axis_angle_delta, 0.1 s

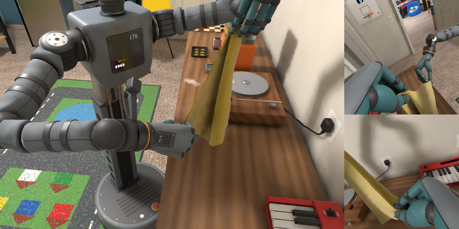R 439 -16 267, -44 71 -55, 85 52 -2, 0, tips 14 41 125, 23 51 126, 4 52 126, -13 47 122, -28 49 109. L 422 149 478, -11 -28 -95, -61 77 -15, 0, tips 16 -41 125, 23 -52 126, 4 -51 126, -12 -47 121, -27 -49 110. Camera 773 -328 697, -60 48 -65, 62 78 1

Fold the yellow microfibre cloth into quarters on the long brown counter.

right position: -0.4 -1.9 1.6; rotation: -0.84 -0.35 -0.42 8.2; thumb: 0.4 3.0 -1.3; index: -0.4 -1.7 -0.7; middle: 0.1 -0.9 -0.4; ring: 0.0 0.0 0.0; little: 0.0 0.0 0.0
left position: -0.4 0.8 -0.7; rotation: 0.22 0.19 0.96 8.9; thumb: 0.3 -2.8 -1.3; index: -0.4 1.7 -0.7; middle: 0.1 0.8 -0.4; ring: 0.0 0.0 0.0; little: 0.0 0.0 0.0
